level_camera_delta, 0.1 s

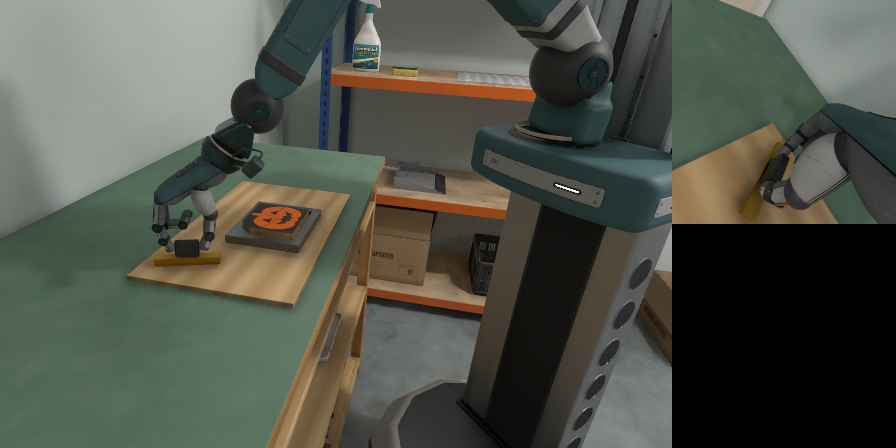R -214 332 613, 0 100 0, -99 0 -17, 21, tips 15 22 124, 15 72 126, 6 44 74. Base. Camera 378, 2 42 90, 100 -5 0

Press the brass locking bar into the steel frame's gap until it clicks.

R500501500500500500482t502516496i503483495m500500497 B500500500
